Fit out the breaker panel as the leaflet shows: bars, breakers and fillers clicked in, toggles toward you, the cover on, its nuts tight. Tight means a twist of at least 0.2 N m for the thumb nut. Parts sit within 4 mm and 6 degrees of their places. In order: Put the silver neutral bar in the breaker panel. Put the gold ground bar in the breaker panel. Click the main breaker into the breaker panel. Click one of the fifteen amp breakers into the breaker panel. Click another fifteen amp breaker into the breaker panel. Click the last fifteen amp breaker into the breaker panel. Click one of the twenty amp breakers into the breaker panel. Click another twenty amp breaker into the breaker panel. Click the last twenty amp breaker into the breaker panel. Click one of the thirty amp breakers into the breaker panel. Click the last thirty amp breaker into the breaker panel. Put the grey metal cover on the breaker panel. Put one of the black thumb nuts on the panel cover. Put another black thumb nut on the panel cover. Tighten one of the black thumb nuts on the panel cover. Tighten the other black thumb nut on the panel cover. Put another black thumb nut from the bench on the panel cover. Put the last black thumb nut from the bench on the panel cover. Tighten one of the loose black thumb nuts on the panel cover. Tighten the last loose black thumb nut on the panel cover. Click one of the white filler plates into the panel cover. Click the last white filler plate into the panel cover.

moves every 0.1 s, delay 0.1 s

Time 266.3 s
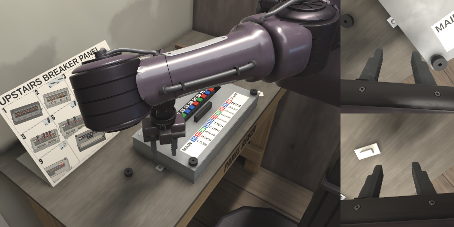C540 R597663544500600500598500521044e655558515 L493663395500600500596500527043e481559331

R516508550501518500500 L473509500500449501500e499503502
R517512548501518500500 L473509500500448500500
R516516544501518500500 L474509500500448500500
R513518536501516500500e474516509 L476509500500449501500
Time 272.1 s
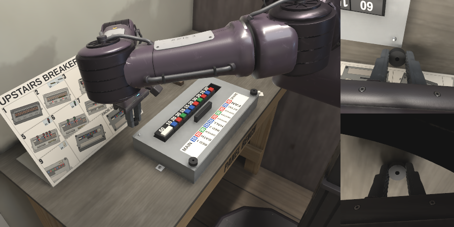C540 R609685578499600500597501477025e635574520 L471656423500600500447500415024e476565353

R500494498 L501509501500493500500
R500491499 L501513502500491500500
R500490498 L500515503500490500500
R496490495 L500512502501493500500
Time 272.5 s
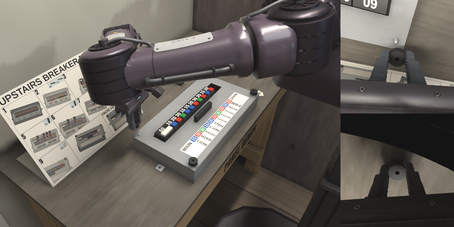C540 R609683578500600500597501477025e636573520 L471661424501600500456500410024e477567355

R492490492500497500500 L500508500
R490491490500487500500 L500503499
R488492488500475500500
R486492485500463500500
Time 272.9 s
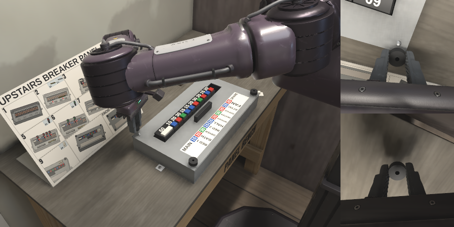C540 R606679575500600500600500490025e638570520 L471664425501600501460501408024e477569356

R483491483500453500500
R481492482500448500500
R479492482500446500500
R479493480500446500500
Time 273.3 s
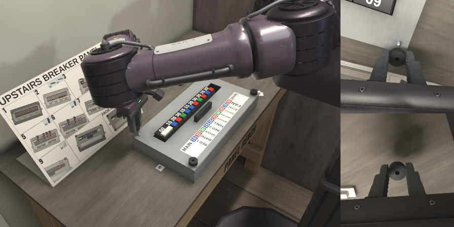C540 R596676567499600500575501566025e640567520 L471664425501600501460501408024e477569356

R480494480500446500500e495494502
R480494480500446500500
R480493480500446501500
R480494480500446500500
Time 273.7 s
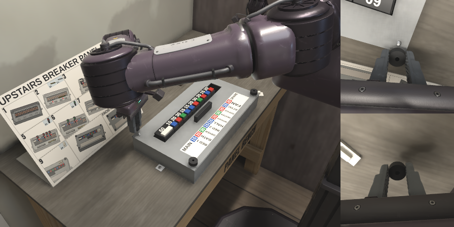C540 R588674560500600499512501599025e639565521 L471664425501600501460501408024e477569356

R480495480500446500500
R480495479500446500500
R479493480500446501500e488497504
R478493480500447501500e487496504
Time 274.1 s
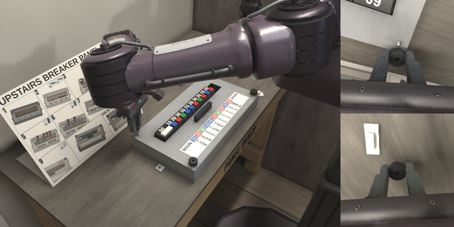C540 R579672551500600499436501576025e637565522 L471664425501600501460501408024e477569356

R479494481501446500500
R481495481501446500500
R481494480500446500500
R481493480500446500500
